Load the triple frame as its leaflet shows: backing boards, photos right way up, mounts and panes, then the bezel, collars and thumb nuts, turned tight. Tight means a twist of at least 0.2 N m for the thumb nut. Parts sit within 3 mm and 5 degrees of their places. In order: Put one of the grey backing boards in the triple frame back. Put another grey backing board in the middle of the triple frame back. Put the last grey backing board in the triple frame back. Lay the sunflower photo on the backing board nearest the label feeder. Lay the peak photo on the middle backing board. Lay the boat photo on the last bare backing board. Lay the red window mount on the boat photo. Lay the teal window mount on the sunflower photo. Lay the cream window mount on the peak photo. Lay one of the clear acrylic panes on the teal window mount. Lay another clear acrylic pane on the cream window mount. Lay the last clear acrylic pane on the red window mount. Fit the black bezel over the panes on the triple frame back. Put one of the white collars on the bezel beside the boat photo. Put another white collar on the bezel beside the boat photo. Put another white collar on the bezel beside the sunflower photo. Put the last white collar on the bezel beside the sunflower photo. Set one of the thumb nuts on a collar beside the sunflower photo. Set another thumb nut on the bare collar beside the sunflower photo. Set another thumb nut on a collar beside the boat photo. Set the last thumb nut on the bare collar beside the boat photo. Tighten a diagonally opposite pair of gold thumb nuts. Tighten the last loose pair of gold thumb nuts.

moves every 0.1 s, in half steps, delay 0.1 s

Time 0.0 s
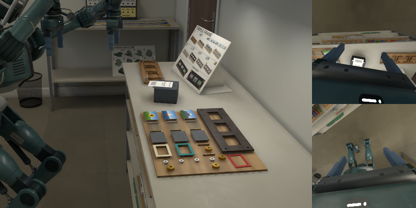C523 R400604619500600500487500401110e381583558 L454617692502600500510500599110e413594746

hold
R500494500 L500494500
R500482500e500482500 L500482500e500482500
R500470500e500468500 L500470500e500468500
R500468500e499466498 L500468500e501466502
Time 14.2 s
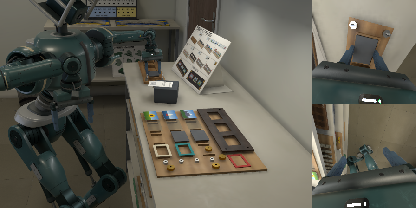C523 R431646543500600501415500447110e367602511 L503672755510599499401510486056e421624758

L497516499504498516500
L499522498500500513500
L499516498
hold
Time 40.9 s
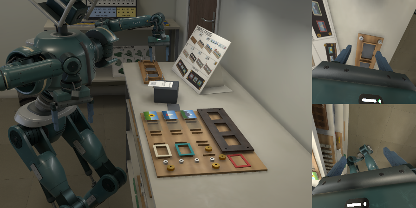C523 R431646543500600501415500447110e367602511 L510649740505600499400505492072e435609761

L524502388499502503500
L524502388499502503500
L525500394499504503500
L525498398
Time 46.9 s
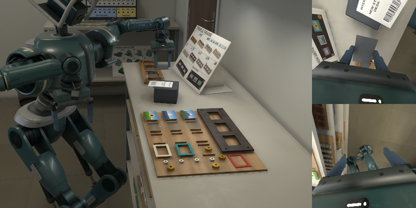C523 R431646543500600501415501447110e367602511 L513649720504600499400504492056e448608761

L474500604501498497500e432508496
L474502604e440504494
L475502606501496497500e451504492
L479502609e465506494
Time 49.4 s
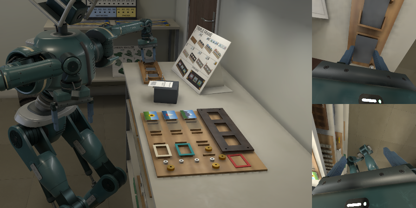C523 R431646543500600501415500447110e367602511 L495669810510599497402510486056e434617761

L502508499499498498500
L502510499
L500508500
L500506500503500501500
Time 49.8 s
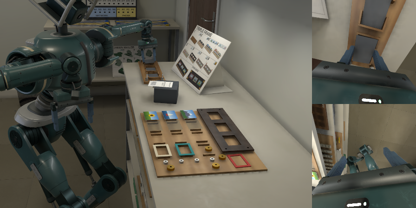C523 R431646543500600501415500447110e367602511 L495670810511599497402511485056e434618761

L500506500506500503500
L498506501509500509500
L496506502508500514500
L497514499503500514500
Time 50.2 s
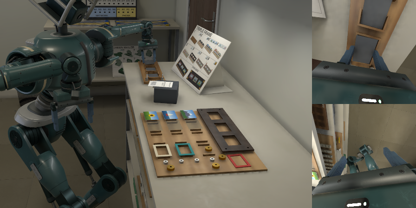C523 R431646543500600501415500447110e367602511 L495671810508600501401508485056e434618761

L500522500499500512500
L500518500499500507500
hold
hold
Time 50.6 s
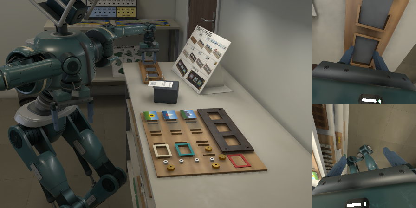C523 R431646543500600501415500447110e367602511 L495675810500600502401500485056e437617761

hold
L500500500500500500514
L500500500500500500508
hold
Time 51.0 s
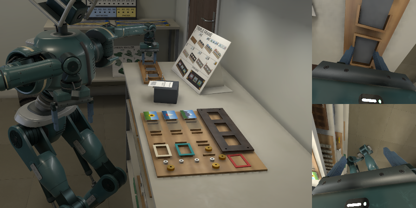C523 R431646543500600501415500447110e367602511 L495675810500600502401500485060e437617761

hold
L500494500
L502468499
L503436496
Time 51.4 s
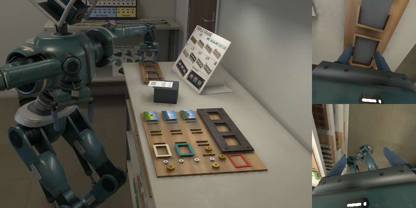C523 R431646543500600501415500447110e367602511 L495674810500600502401500485064e437617761

L507410483e497468499
L510400463500500500508e490468498
L516414437e483474498
L520438414
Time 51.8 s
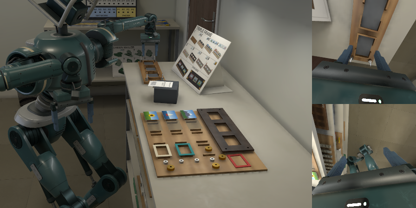C523 R431646543500600501415500447110e367602511 L496658806500600502401500485069e436610761

L522466397
L524482388e478488496
L523494386e481478494
L521502387e486486496
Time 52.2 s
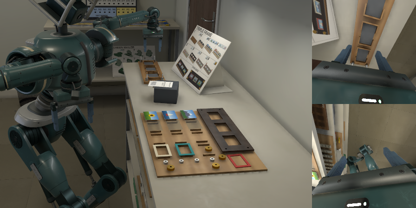C523 R431646543500600501415500447110e367602511 L500648787500600503401500486072e431607760

L522506384498498501500
L525506385
L525506385
L523504386
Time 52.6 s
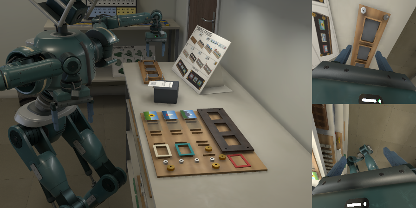C523 R431646543500600501415500447110e367602511 L505649763499600503401500485072e430605760

L524504383e540506506
L524502383
L526500387
L527502393
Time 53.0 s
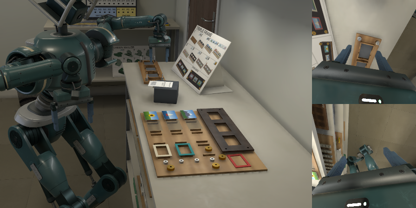C523 R431646543500600501415500447110e367602511 L509649739500600503401500485072e438605761

L526504391
L526502388
L526498384
L526496379
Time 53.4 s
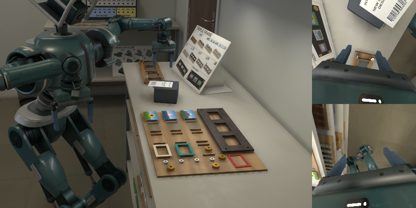C523 R431646543500600501415500447110e367602511 L514650716499600503401500485072e454605760

L519496379
L512496378
L503496383497498499500
L495498385
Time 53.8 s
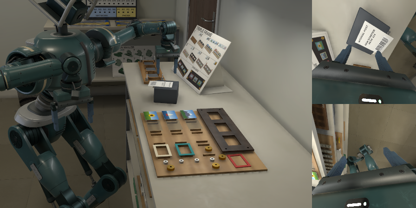C523 R431646543500600501415500447110e367602511 L518649690499600502401500485072e479610752

L486500389e598526425
L478502391500500500500e588518419
L470502389e583516410
L463504388e576508400
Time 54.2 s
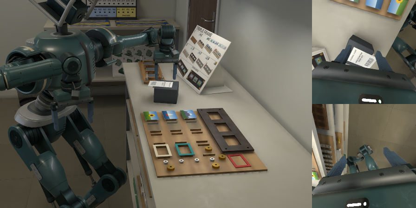C523 R431646543500600501415500447110e367602511 L515649666500600502401500484072e500616736

L460502387e567486401
L459502390e555472400
Re498496501 L462514395e545476401
L466532403e534494402
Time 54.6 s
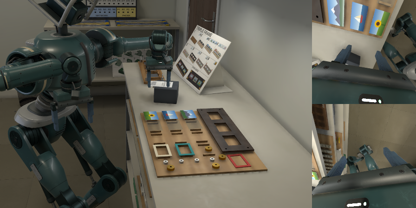C523 R431646543500600501415500447110e367602511 L507649643500600502401500484072e514614715

L475562423e519518426
L481584444
L489588472
L497572490
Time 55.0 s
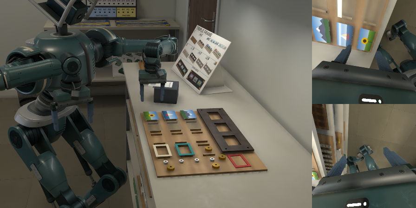C523 R431646543500600501415500447110e367601511 L501661627500600503401500484072e519616698

L500542500
hold
hold
hold
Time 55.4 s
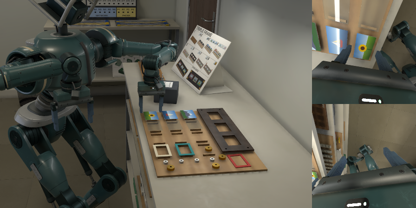C523 R431646543500600501415500447110e367601511 L500670625500600502401500484072e519621698

L501516502500498500500
L501528502
L501526502
L500512500
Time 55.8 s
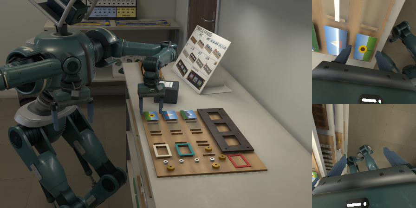C523 R431646543500600501415500447110e367601511 L500673626499600502401500483072e518623698

L500504500
hold
L500500500500500500475
hold
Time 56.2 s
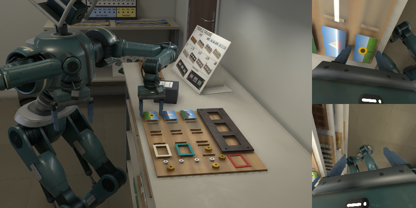C523 R431646543500600501415500447110e367601511 L500675626500600502401500483072e518623698

hold
hold
hold
hold
L500500500500500500516
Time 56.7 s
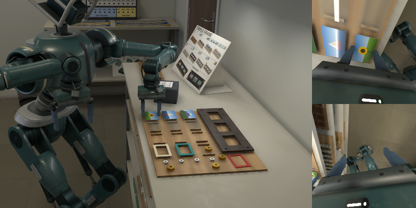C523 R431646543500600501415500447110e367601511 L500675626500600502401500483056e518623698

hold
hold
hold
hold
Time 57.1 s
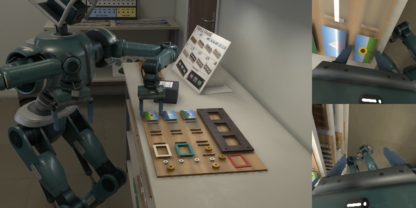C523 R431646543500600501415500447110e367601511 L500675626500600502401500483072e518623698

hold
L500490500
L498474501
L498470501
L500482500
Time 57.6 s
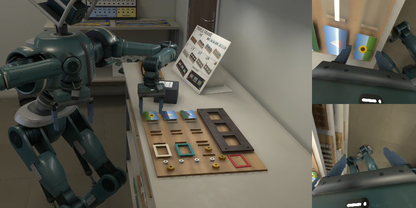C523 R431646543500600501415500447110e367601511 L500672626500600502401500483072e518622698

hold
hold
hold
L500518500
L500534500
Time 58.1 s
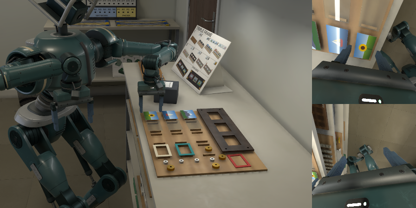C523 R431646543500600501415500447110e367601511 L500670626500600502401500483072e519621698

L500530500
L502514499
hold
hold
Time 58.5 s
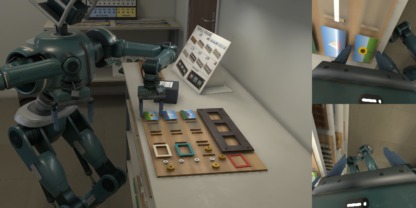C523 R431646543500600501415500447110e367601511 L500675626500600502401500483072e518624698

L500500500500500500475
hold
hold
hold
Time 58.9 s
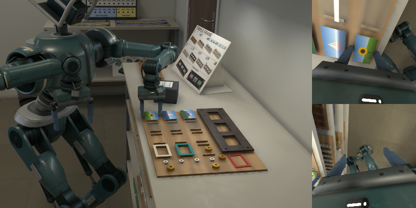C523 R431646543500600501415500447110e367601511 L500676626500600502401500483059e518624698

hold
hold
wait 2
L501470502
L502436504
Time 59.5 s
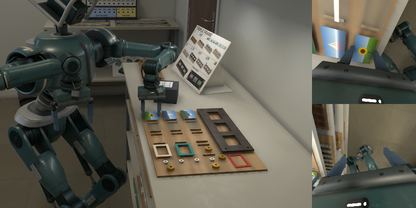C523 R431646543500600501415500447110e367601511 L500675626499600502401500483056e518624698

L508408514
L513402532
L521414557500500500500
L528434578499500498500
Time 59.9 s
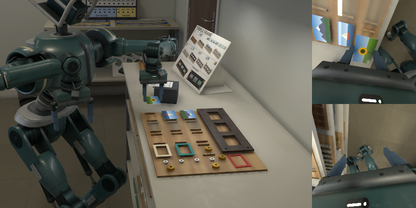C523 R431646543500600501415500447110e367601511 L502656630500600501401500483056e518617701

L534460593
L533480600501500497500
L533494605501500497500
L534500606500500496500
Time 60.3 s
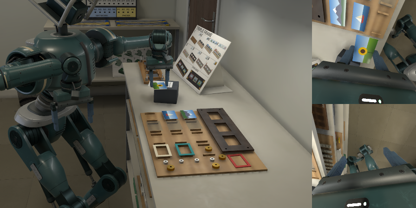C523 R431646543500600501415501447110e367601511 L509649650501600501401502483056e511613720

L535502608
L532502610501502497500
L526502608501502497500
L520502610
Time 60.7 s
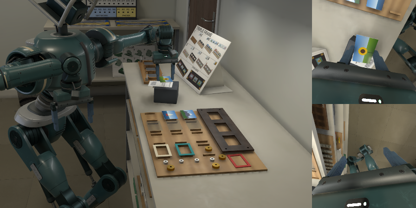C523 R431646543500600501415501447110e367601511 L517649672503600500401503484056e496613741

L508500609498500496500
L497498608e394498557
L489500606500500496500e393504546
L483504604
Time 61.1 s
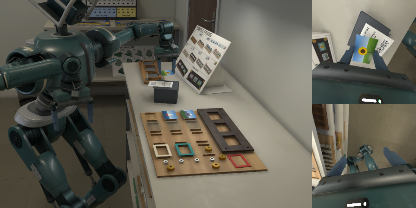C523 R431646543500600501415501447110e367602511 L518649695506600499401505484056e474612755

L472504605501502497500
L466500607499502498500
L464498607499500498500
L466500607499500498500e398494500
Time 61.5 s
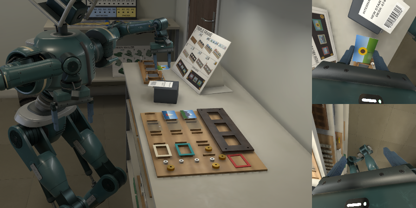C523 R431646543500600501415501447110e367601511 L513649718508600498401507485056e451612761

L471500606501500497500e413492494
L475500602501500497500
L477508596500500496500
L476520586
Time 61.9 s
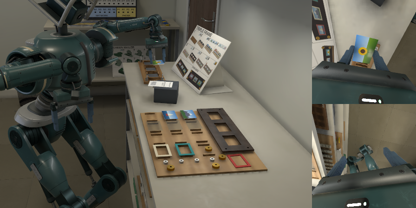C523 R431646543500600501415501447110e367601511 L507650739510599497402509485056e432612761

L478534569
L484546551500502500500
Re500500500 L490556532e481520494
L494560519e486522496
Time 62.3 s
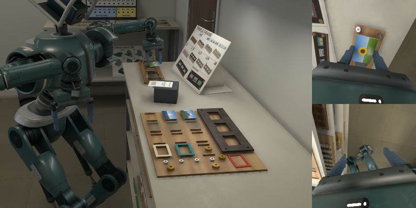C523 R431646543500600501415501447110e367601511 L503658753511599496402510486056e423614759

L498558505e489518497
L501552502e495512498
L502532499e497510499
Le500504500
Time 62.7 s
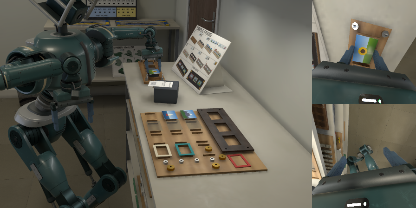C523 R431646543500600501415500447110e367601511 L503669754511599497402510486056e421618758

hold
hold
L496502502
L496504505
L496508505
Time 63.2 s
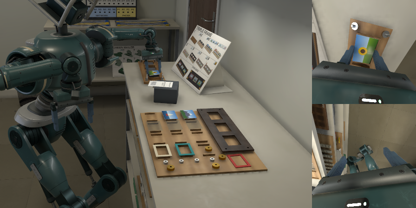C523 R431646543500600501415500447110e367601511 L503670754511599497402510486056e421618758

L499508503
L499506503504500500500
L497504504508500502500
L495506503508500507500
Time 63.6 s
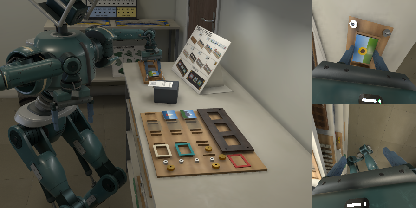C523 R431646543500600501415500447110e367601511 L502671755511599498402510486056e420618758

L496508500507500512500
L497512499504500516500
L499514498500500516500
L499510498
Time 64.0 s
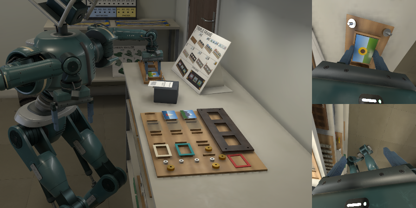C523 R431646543500600501415500447110e367601511 L502673755504600503401504486056e424616759

hold
L498500501
hold
L498500501500500500514
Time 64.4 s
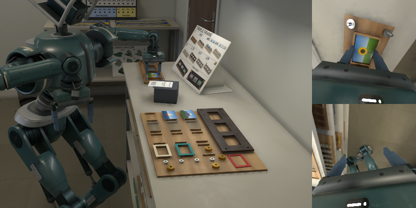C523 R431646543500600501415500447110e367601511 L502674755500600502401500486056e426615760

L498500501500500500508
hold
hold
L502494499
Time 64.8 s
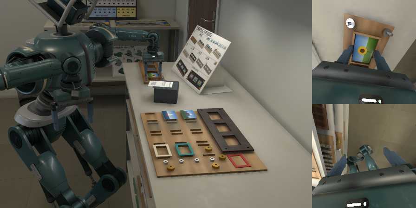C523 R431646543500600501415500447110e367601511 L501674755500600502401500486064e425615760

L499468498e500498500
L500438496e501492502
Re500500500 L504414482e511484503
Re500502500 L511406460500500500508e525480505
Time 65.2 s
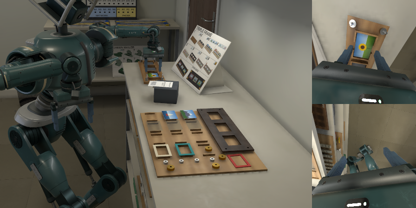C523 R431646543500600501415500447110e367601511 L501665755500600502401500486064e425615760

L521416434e540468506
L530436411e551460507
L536466397e566464505
L538488389498498501500e573460502
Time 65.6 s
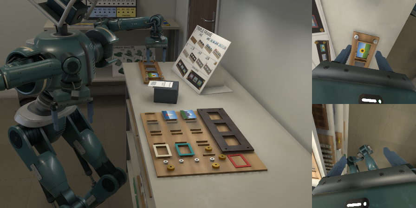C523 R431646543500600501415500447110e367602511 L506649740500600502401501486072e432608761

L537502387498498501500
L535502388
L538498389
L540498388
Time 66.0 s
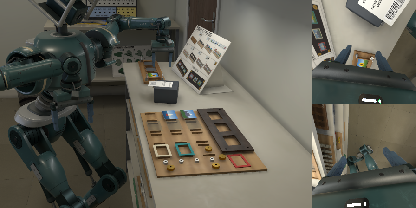C523 R431646543500600501415500447110e367602511 L513649716500600502401500485072e450603760

L542500391
L543502393
L541502394500498500500
L537504392
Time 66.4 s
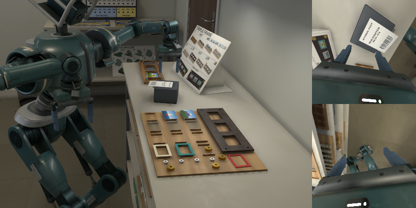C523 R431646543500600501415500447110e367601511 L522649693499600502401500485072e475608754

L535502388e612540424
L534500389e599528418
L535500388e588524410
L536504390e577516407
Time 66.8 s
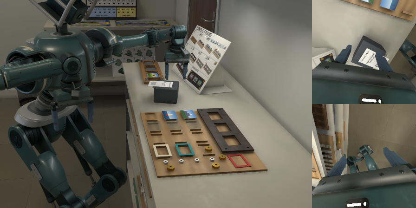C523 R431646543500600501415500447110e367601511 L529649670499600502401500484072e498616738

L536504390e565496409
L538504393499498498500e553480413
L539514395e544486413
L538532402e537500412
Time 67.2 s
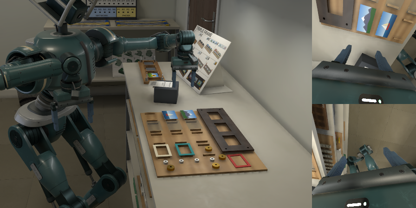C523 R431646543500600501415500447110e367601511 L536650647499600502401500483072e512616718

L531562422
L521582446
L510586472
L504572491
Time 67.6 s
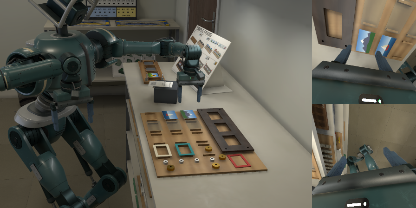C523 R431646543500600501415500447110e367602511 L541663632499600503401500483072e518619703

L502542499
L501516502
hold
hold
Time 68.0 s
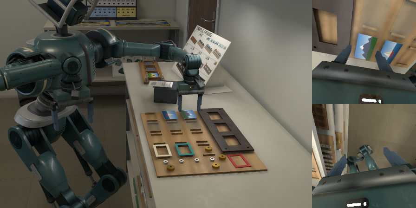C523 R431646543500600501415500447110e367602511 L542671632500600502401500483072e518623702

L498516501
L497530499
L496526500
L497512499
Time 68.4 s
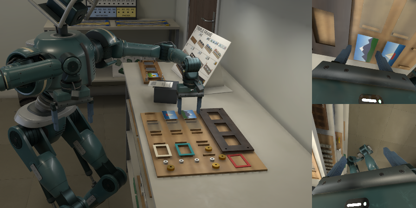C523 R431646543500600501415500447110e367602511 L541675632500600502401500483072e517624703

L498504501
hold
L500500500500500500475
hold
